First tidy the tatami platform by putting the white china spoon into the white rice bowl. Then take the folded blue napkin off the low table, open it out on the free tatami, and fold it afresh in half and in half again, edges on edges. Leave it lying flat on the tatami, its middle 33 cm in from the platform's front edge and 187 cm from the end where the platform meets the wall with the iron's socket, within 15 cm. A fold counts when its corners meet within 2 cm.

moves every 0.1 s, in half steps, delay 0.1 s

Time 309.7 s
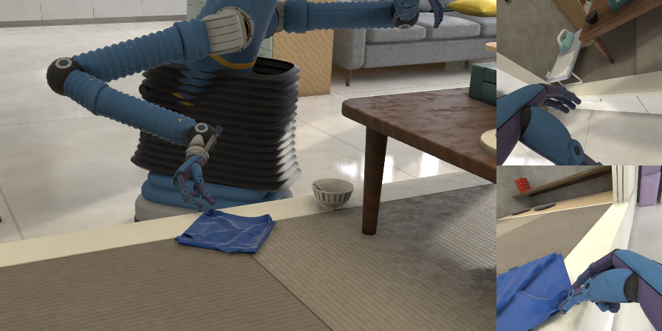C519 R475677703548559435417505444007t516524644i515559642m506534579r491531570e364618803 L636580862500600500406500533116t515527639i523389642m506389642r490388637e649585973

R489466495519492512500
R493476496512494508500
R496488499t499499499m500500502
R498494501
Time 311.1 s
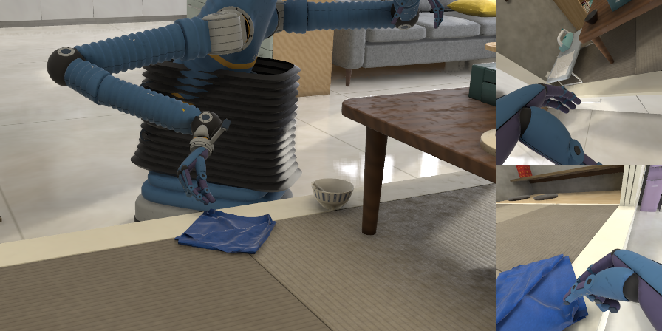C519 R479673694544568441418505443000t517539643i515553643m506535582r491531570e368609791 L636580862500600500406500533116t515527639i523389642m506389642r490388637e649586973

R504534499495502496500i500493499
R495530509495500496500t498502499i500495498m500500499r500500499
R488522517495500496500i501495497m500500497r500501498
R487510523495500496500t499502499r500501497
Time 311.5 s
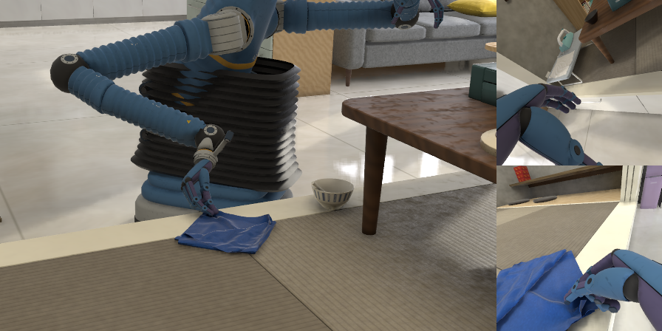C519 R481680693545564438417505444000t517539643i515550644m506535582r491531570e370612789 L636580862500600500406500533116t515527639i523389642m506389642r490388637e649586973

R488504526497500497500t500512497i502488495m500500497
R488498526497500497500t501527493i504475487m500500497r500500497
R488498526495500496500t502541488i506464478m500500497r500501496
R488498526495500496500t502541487i507462476m500500496
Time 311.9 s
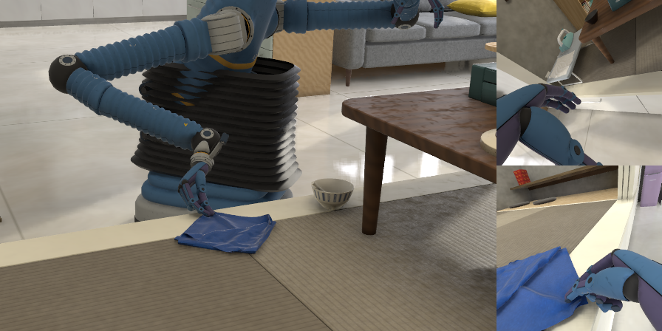C519 R478682698547561436417505444000t517542642i515551643m506535580r491532567e368614794 L636580862500600500406500533116t515527639i523389642m506389642r490388637e649586973

R487496523r500501497
R477484514501496502500m500500496r500501497
R467470505507492506500t503540488m500500496r500501497
R460460494512490510500r500501497
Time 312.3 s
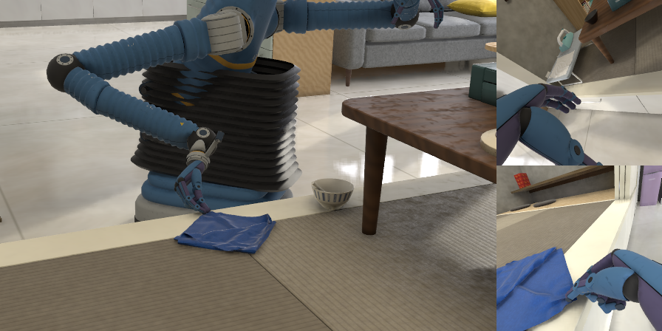C519 R475682702548560436418505444000t517544642i515551643m506536578r491534562e364613799 L636580862500600500406500533116t515527639i523389642m506389642r490388637e649586973

R460456488515490511500m500500496r500501497
R470464489514492508500
R481476492508494507500t499514498i503479491r500501499
R490486497503496503500m500500496r500500501
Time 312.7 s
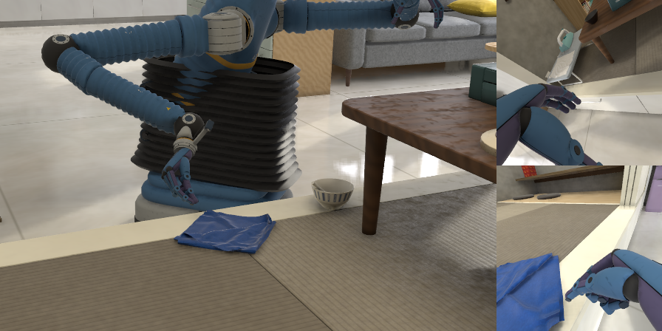C519 R468675700547569445421505439000t517544643i515551643m506536576r491535558e361599803 L636580862500600500406500533116t515527639i523389642m506389642r490388637e649586973

Rt500514497i504480491r500501498
Rt501518495i505478489m500500496r500501497
Rt500511497i503485493
Rt499499499i501496498m500500496r500502498
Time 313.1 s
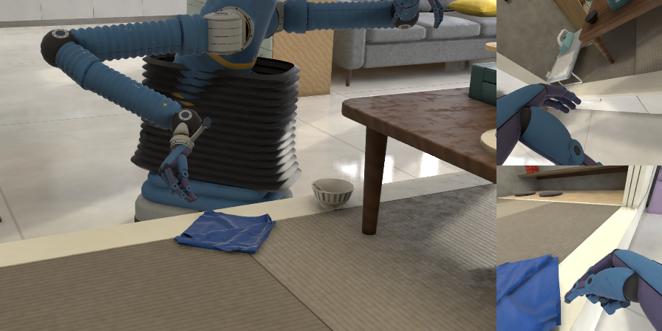C519 R467674700547570447422505437000t517541643i514550643m506535575r491536557e361597803 L636580862500600500406500533116t515527639i523389642m506389642r490388637e649586973

Rt498495499i500499500m499500496r500498504
Rt499496499m499500499r500497508
Ri500497499m499500502r500496509
Rt499496499m499499504r500498507
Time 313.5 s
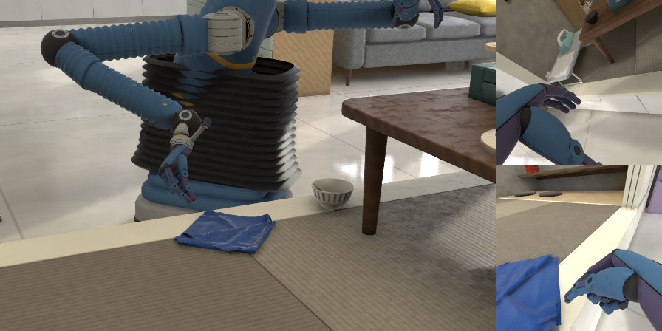C519 R467674700547570447422505437000t517541643i514552644m506535573r491534562e361597803 L636580862500600500406500533116t515527639i523389642m506389642r490388637e649586973

Rm499499504r500499504
Ri501496499m499500503r500499503
hold
Rm499501501
Ri501496499
Rm499500501
Ri502496499m498500501
Ri501496498
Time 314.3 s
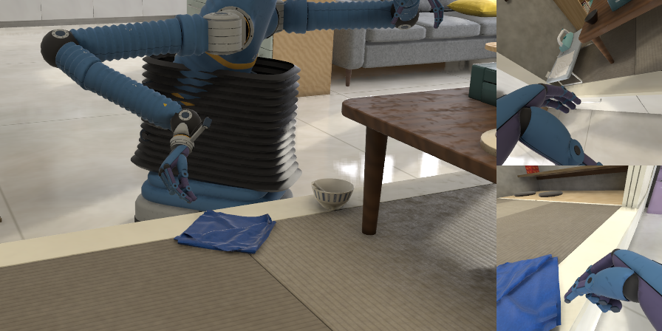C519 R467674700547570447422505437000t518541643i516553644m504534577r491532568e361597803 L636580862500600500406500533116t515527639i523389642m506389642r490388637e649586973

Ri501496498
Rt499497499i501495498r500500499
Rt499498498i501494498m499501499r500501498
R500496500i501495498m498501498
R502492492503496503500t498493499i501498499m498500500r500500499
R508486480505490506500t498484500i500505500m498500503r500499502
R516478461508482509500t498479500i499509500r500499504
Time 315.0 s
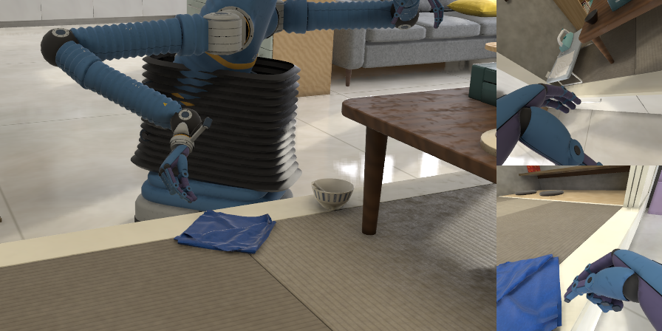C519 R467673699547572449423505436000t518540643i519553644m501534576r491532567e361596802 L636580862500600500406500533116t515527639i523389642m506389642r490388637e649586973

R521470444511476514500t498482500i499509500r500500503
R523466436512472516500m499500503r500500502
R525468437512472514500t499494499e539444441
R526472435511472514500t499496499
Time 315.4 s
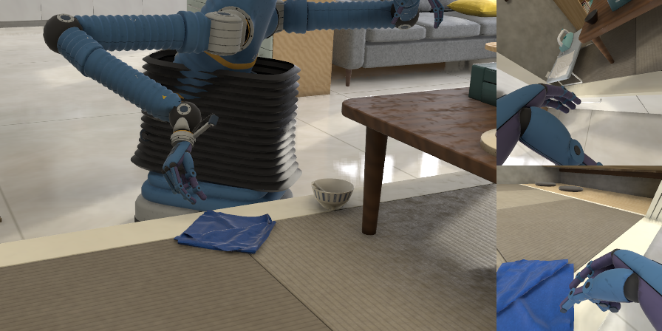C519 R472669688548580463435504424008t516526644i519563644m501534579r491532571e366584793 L636580862500600500406500533116t515527639i523389642m506389642r490388637e649586973

R526476435510470516500
R528480433508470515500t499497500i500499500m500500501
R528484433508472515500
R529492431507472517500t499498500
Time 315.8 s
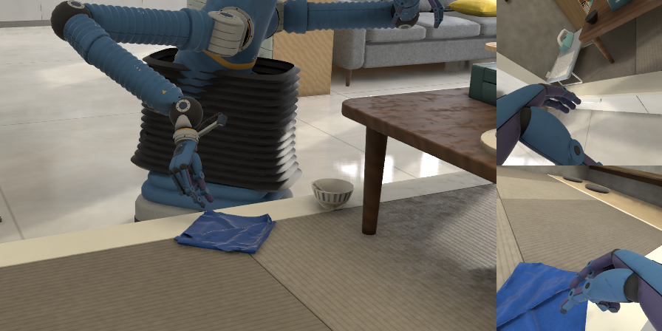C519 R478666674545587480453504412009t516525644i519563644m501534580r491532571e375573781 L636580862500600500406500533116t515527639i523389642m506389642r490388637e649586973

R530498430506470516500e562482433
R532504428504470516500e564494434
R532506428504470516500r499500500e566500434
R534512429504470516500m500500501e570508433
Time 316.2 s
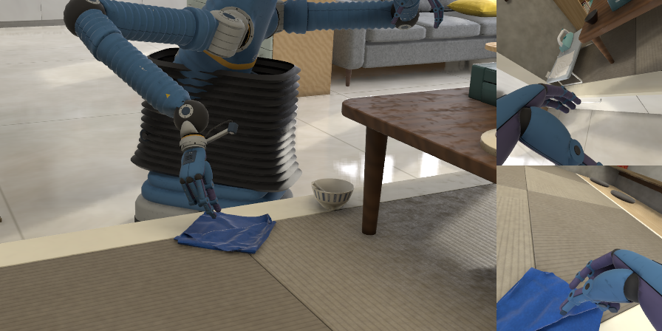C519 R484667660537593493473504404010t515524644i519564644m501534580r491532571e387567768 L636580862500600500406500533116t515527639i523389642m506389642r490388637e649586973

R532514428504472516500e572516434
R532516428501472517500e571526438
R533512433502472515500
R523508451501478511500
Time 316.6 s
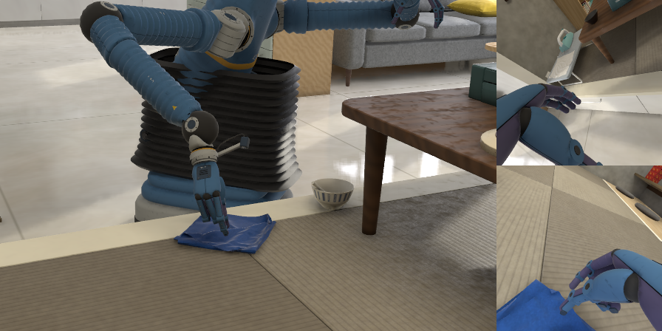C519 R490671645526597503493505400010t515524644i519564644m501534580r489532571e401570755 L636580862500600500406500533116t515527639i523389642m506389642r490388637e649586973

R513502471500488506500
R504496487499494504500r501500500
hold
Rm501501500
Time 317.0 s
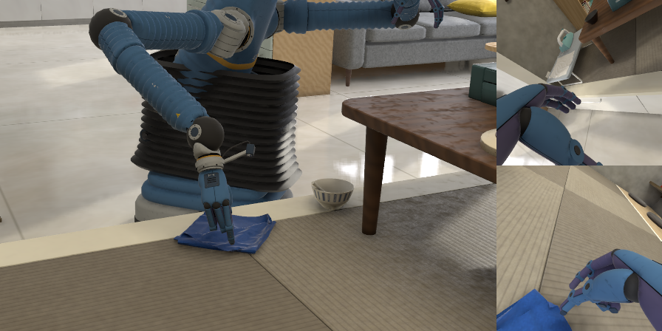C519 R493672639521598506502506400010t515524644i519564644m501534580r490532571e408573750 L636580862500600500406500533116t515527639i523389642m506389642r490388637e649586973

hold
R499496502
R501498502500498500500i499499500
R505500504502496501500
R511504505508490502500m500500501
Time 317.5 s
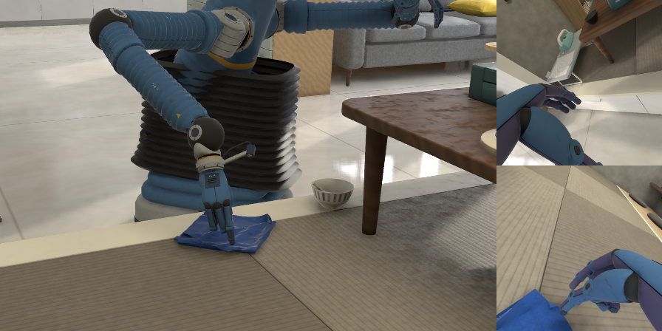C519 R493673639521598506503506400010t515524644i519564644m502534580r490532571e409573750 L636580862500600500406500533116t515527639i523389642m506389642r490388637e649586973

R519508508513482506500
R520514508515478507500r501500499
R516518509513480504500
R510520507508488502500i499499499
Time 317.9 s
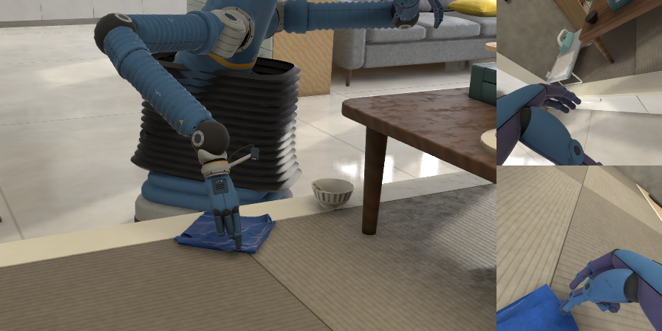C519 R497676641516597517515515402010t515524644i519564644m502534580r491532571e412576747 L636580862500600500406500533116t515527639i523389642m506389642r490388637e649586973

R503520503
R501516502
R499510502500500500500i499499500
R498504501
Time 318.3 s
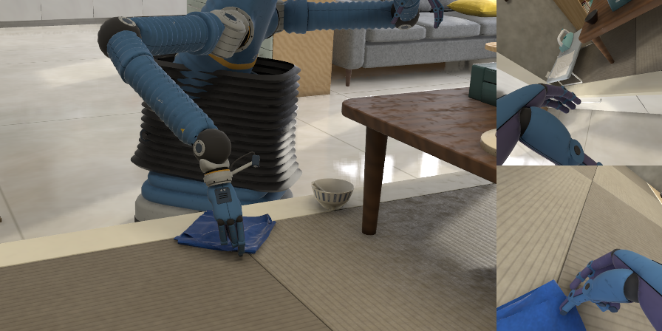C519 R497681642514597520518517403010t515524644i518563644m502534580r491532570e415578745 L636580862500600500406500533116t515527639i523389642m506389642r490388637e649586973

Ri499498500m501500500
Ri499497499
R499498502i498496499m501500501
Ri498496499
Rt500502500m502501501
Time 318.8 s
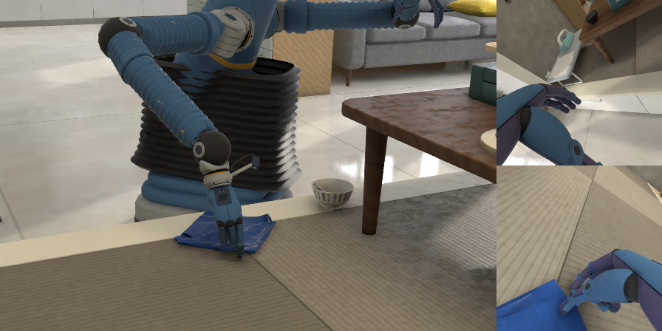C519 R497682642514597520518517403009t515524644i517561643m503534580r491532570e415578745 L636580862500600500406500533116t515527639i523389642m506389642r490388637e649586973

Rt500505500i499495500
Ri499495500m502501501
Rt499505500i499495500
Rt499504499i500494499
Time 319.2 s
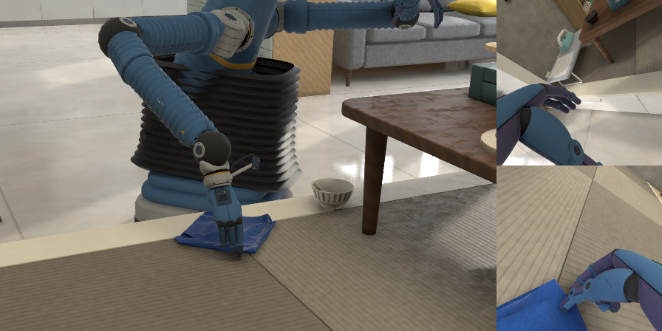C519 R497682642514597520518517403003t516528644i515557643m506534580r491532570e415578745 L636580862500600500406500533116t515527639i523389642m506389642r490388637e649586973

Rt499504499i500493499m501500500
Rt499504499i500494499
Rt499505499i500495500
Rt499505499i500496500
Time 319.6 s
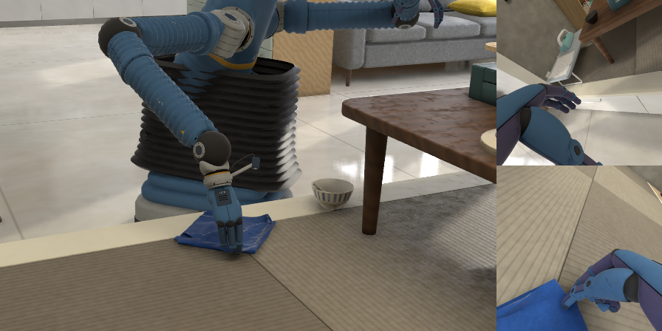C519 R497682642514597520518517403000t516532644i515549642m507535580r491532570e415578745 L636580862500600500406500533116t515527639i523389642m506389642r490388637e649586973

Rt499505499i500496500
Rt498505499i500494499
Ri500494499
Rt498501500i500497499
Rt499506500i501492497m500499499r500500499
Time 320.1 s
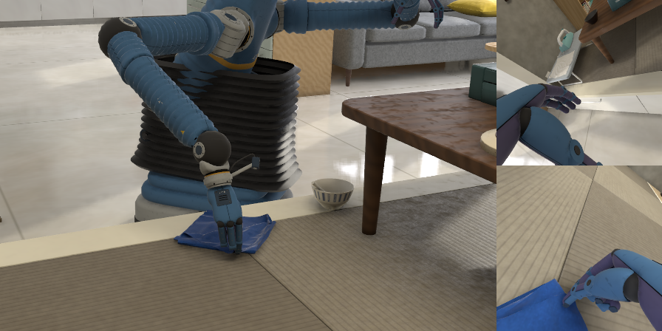C519 R497682642514597520518517403000t516534644i515547644m507535580r491532570e415578745 L636580862500600500406500533116t515527639i523389642m506389642r490388637e649586973

Rt499509499i502491495m500500496r500500496
hold
Ri501492496m500500496r500500496
Rm500500496r500501496
Ri501492497
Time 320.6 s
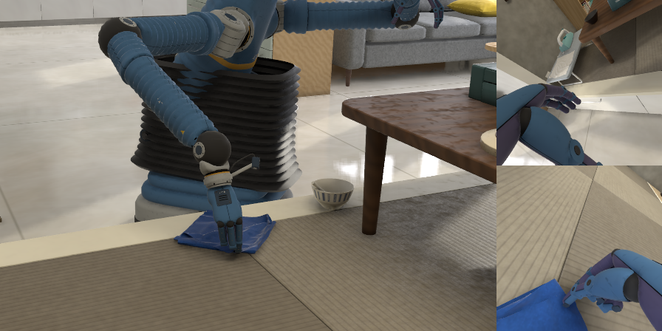C519 R497682642514597520518517403000t516535644i515546642m506536578r491532566e415578745 L636580862500600500406500533116t515527639i523389642m506389642r490388637e649586973

Rm500500496r500501497
R499490502r500501497
R499486502m500500496
R499476502r500502498
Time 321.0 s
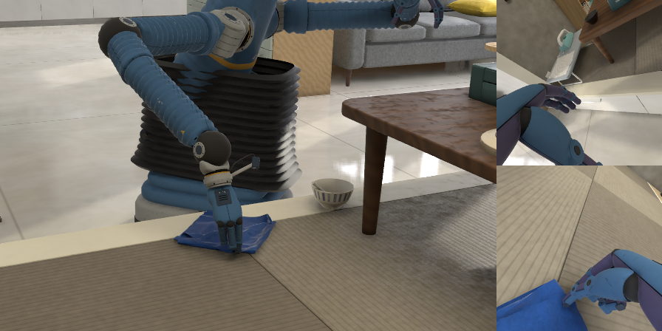C519 R497682642514597520518517403000t516535644i515546643m506537577r491533561e415578745 L636580862500600500406500533116t515527639i523389642m506389642r490388637e649586973

R499464504
R499456504m500500496
R499454504
R499462504e498506499
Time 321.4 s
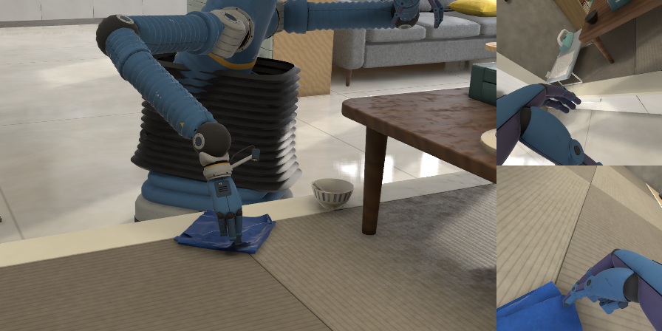C519 R497676642514597520518517403000t516535644i515546643m506537576r491535559e413577746 L636580862500600500406500533116t515527639i523389642m506389642r490388637e649586973

R497472503
R499484502
Rm500500496
hold
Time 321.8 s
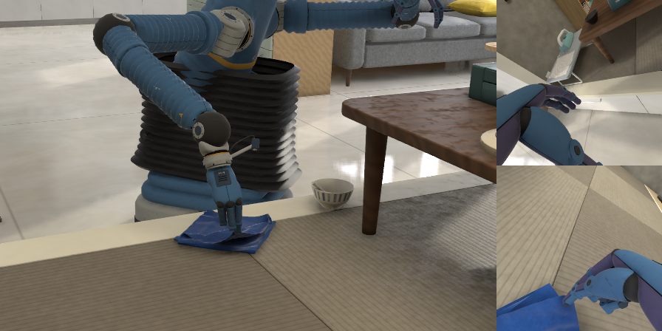C519 R497670643514597520518517403000t516535644i515546643m506537576r491535559e411576748 L636580862500600500406500533116t515527639i523389642m506389642r490388637e649586973

hold
R499494504
R500486508
R501474517496498499500
R503456530493498496500
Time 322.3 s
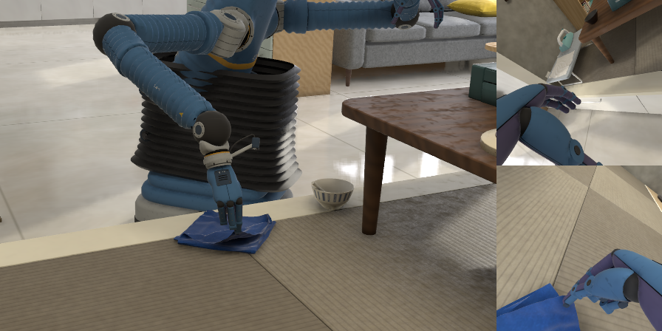C519 R497670643514597520518517403000t516535644i515546643m506537575r491535559e411576748 L636580862500600500406500533116t515527639i523389642m506389642r490388637e649586973

R503440545491498495500
R498436556489498495500
R492442562487496494500e452472542
R486448567487496494500m500500496e451474546
